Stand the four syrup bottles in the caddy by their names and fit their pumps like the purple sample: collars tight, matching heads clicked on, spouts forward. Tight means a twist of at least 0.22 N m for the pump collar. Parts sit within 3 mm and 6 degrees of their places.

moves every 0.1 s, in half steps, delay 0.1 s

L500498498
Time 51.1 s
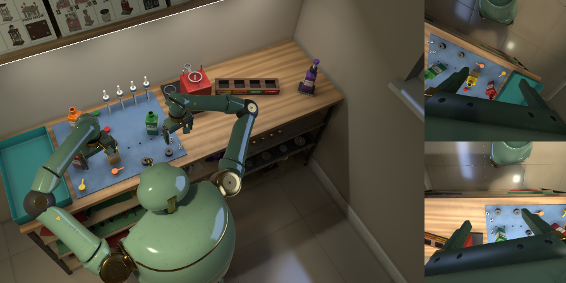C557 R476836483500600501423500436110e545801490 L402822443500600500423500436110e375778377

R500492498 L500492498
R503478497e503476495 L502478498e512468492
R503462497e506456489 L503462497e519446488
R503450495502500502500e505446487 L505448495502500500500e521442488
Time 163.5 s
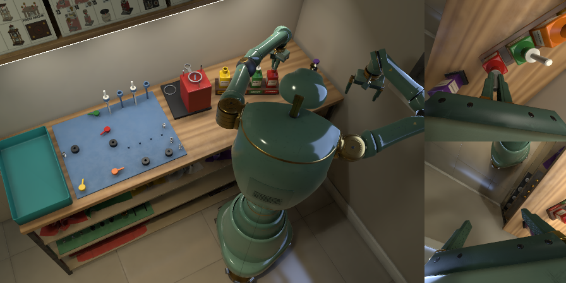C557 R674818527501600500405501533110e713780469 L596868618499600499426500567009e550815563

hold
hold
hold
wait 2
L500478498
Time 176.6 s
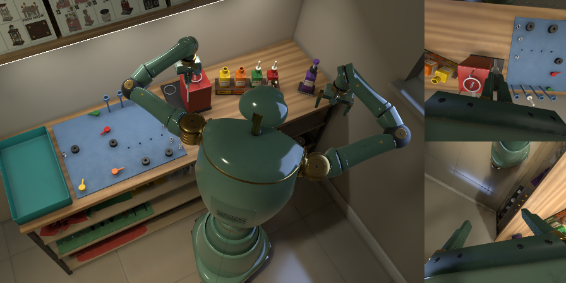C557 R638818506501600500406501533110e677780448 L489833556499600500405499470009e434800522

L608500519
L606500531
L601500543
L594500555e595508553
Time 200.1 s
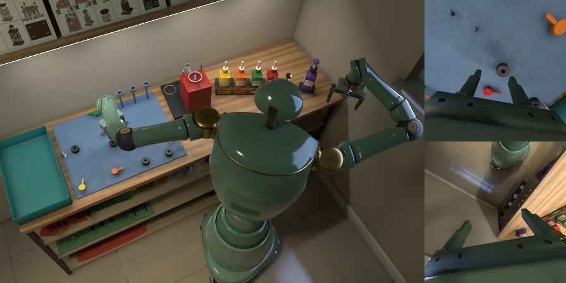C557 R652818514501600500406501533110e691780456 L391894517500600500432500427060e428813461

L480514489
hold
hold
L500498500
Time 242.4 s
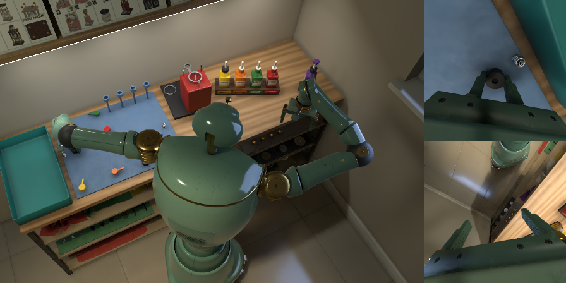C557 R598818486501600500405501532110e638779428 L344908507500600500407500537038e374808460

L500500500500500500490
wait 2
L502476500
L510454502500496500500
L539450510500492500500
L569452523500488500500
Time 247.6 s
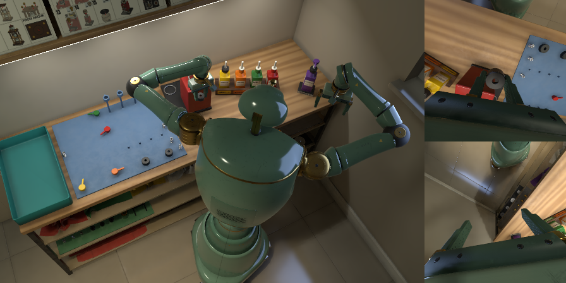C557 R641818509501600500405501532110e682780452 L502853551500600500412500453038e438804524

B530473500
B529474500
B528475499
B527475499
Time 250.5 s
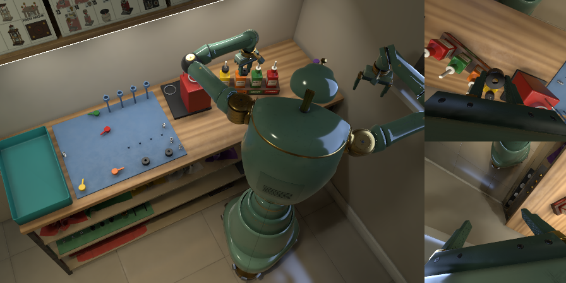C557 R685818533501600500405501532110e724780475 L556845593499600499418499442038e494801559

L565482580502478498500
L572496573502478500500
L580510565504478501500
L586520558504478499500
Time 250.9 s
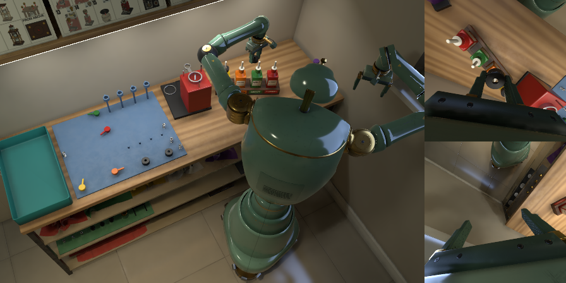C557 R685818533501600500405501532110e724780475 L569844608499600499428499431038e514799569

L587528550502480498500
L583532543502484498500
L565528532504488499500
L546520522504492499500
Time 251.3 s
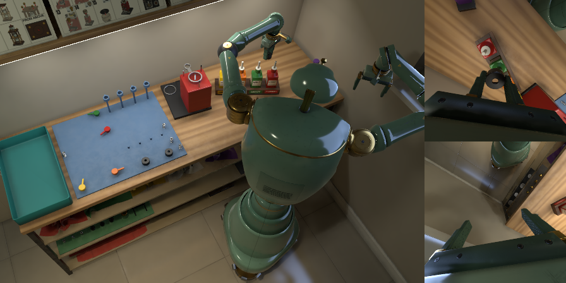C557 R685818533501600500405501532110e724780475 L588850618500600499438499422038e534802573

L524510513
hold
L500500500500500500500
hold
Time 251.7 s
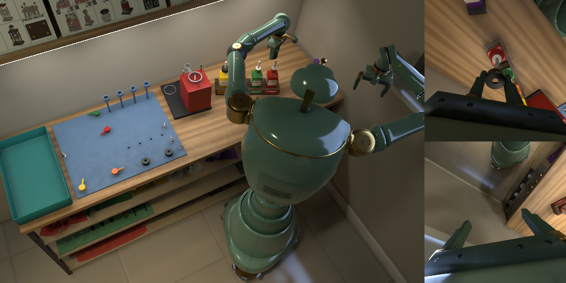C557 R685818533501600500405501532110e724780475 L592852621500600501440501420038e538802573

hold
L510506492
L518514483
L518522483
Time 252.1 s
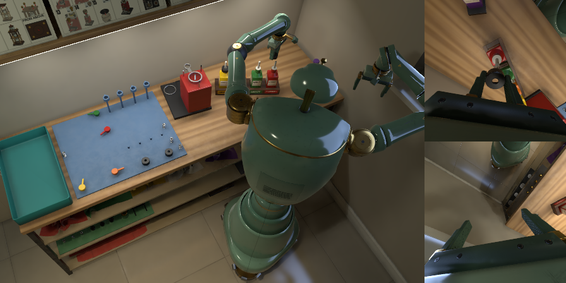C557 R685818533501600500405501532110e724780475 L594853619500600500440500420038e539803573

L513526488
L508528493
L503526497
L498524498
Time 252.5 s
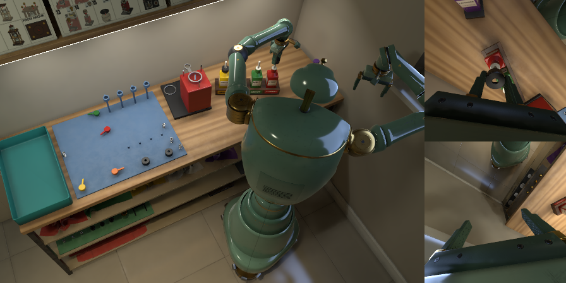C557 R685818533501600500405501532110e724780475 L596859618499600500440500420038e540806573

L498520500
L500512500
hold
hold
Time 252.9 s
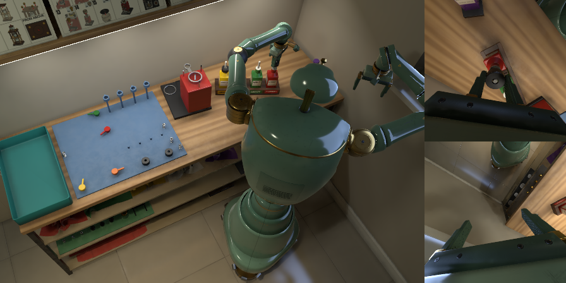C557 R685818533501600500405501532110e724780475 L596863618500600500440500420038e540808573

L498498500
hold
hold
L500518498
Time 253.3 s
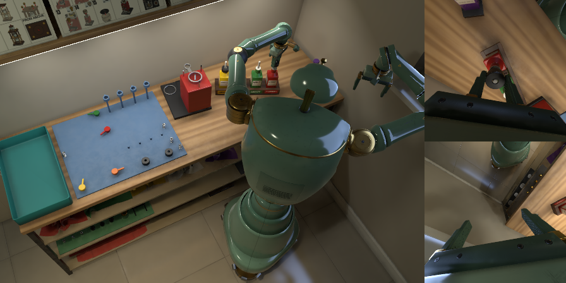C557 R685818533501600500405501532110e724780475 L596863618500600501440500420038e540808573

L500536498
L500538500
L498530500
L498518500
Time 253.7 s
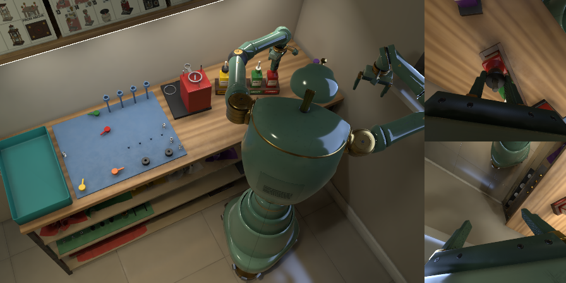C557 R685818533501600500405501532110e724780475 L596870618500600500440500420038e540812572

hold
hold
hold
L500502500500530500500
L500502500500564500500
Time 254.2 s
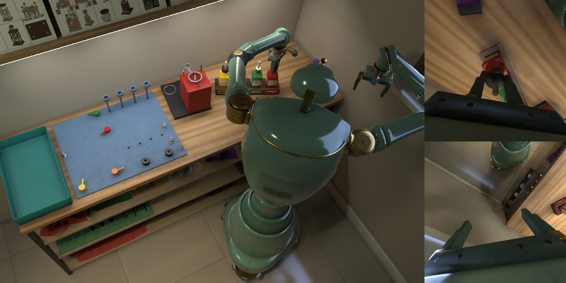C557 R685818533501600500405501532110e724780475 L596871618500600500437500422038e540813572

L498502500500588500500
L498502500500602500500
L498502500500608500500
L498502500500608500500
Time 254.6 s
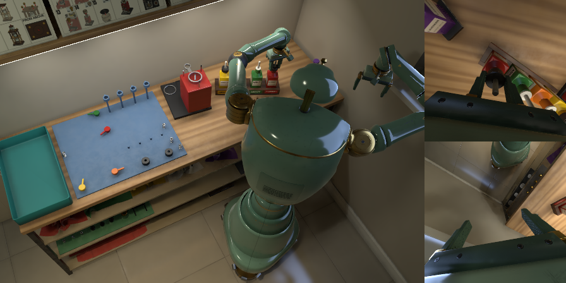C557 R685818533501600500405501532110e724780475 L596871618500600500400500490038e541816572

L498502500500608500500
L498502498502608500500
L500502498502610500500
L498502500500610502500
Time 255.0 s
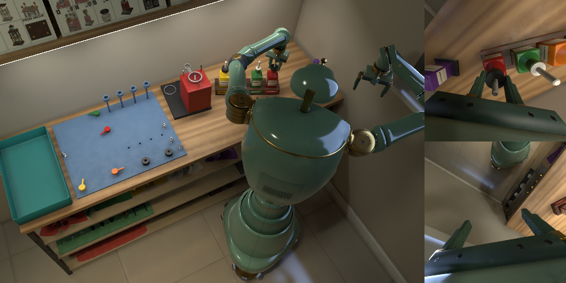C557 R685818533501600500405501532110e724780475 L596871618500600500419500559038e541819571

L498502500500610502500
L498502500500608500500
L498502500500608500500
L498502500500608500500
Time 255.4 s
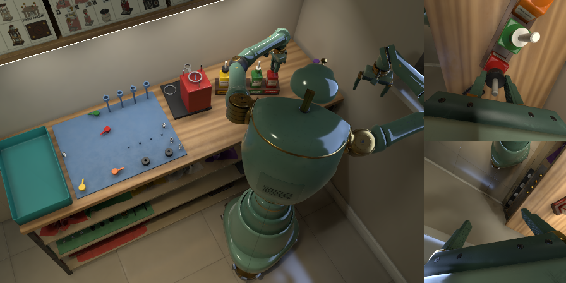C557 R685818533501600500405501532110e724780475 L596871618500600500489500599038e542822570

L498502500500610500500
L498502500502610502500
L498502500502610502500
L498502500500610500500
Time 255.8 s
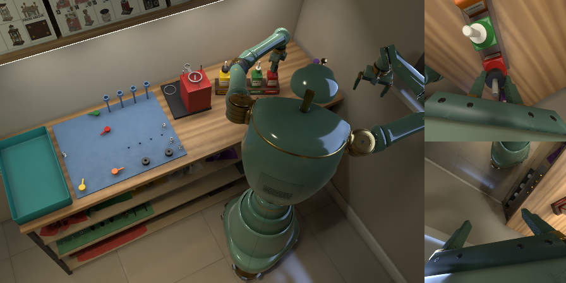C557 R685818533501600500405501532110e724780475 L596871618500600500574500567038e543824570

L498502500500608500500
L498502500500608502500
L498502500500608502500
L498502500500608500500
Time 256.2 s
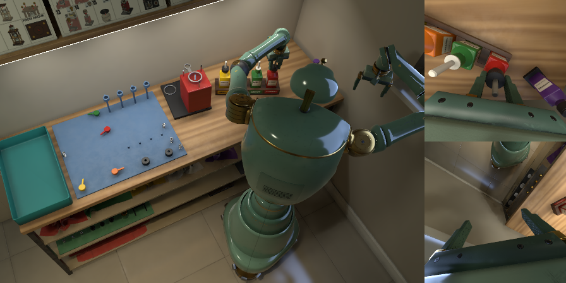C557 R685818533501600500405501532110e724780475 L596871618500600500600500501038e544826569

L496502499500608500500
L496502499502606500500
L498502500502594502500
L498502500500572502514
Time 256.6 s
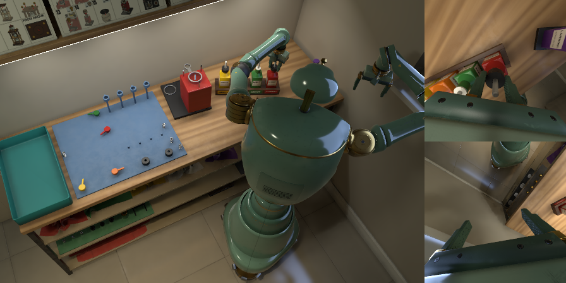C557 R685818533501600500405501532110e724780475 L596871618500600500565500424038e545828568

L498500500500512502511
L498500500500452500500
L500498500500416500500
L500498500500398500500
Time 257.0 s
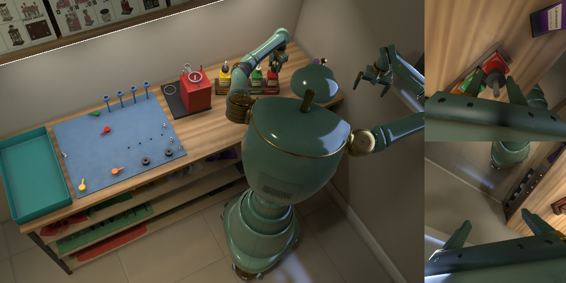C557 R685818533501600500405501532110e724780475 L596872618500600500574500433049e545828569

L500498500500392500500
L498498498500390500500
L498500498500390502500
L500500500500390500500
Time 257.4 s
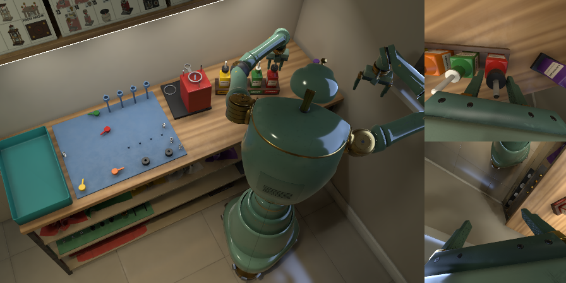C557 R685818533501600500405501532110e724780475 L596872618500600500599500510049e543826569

L500498500500390500500
L498498498500390500500
L498498500500390500500
L500500500500390500500
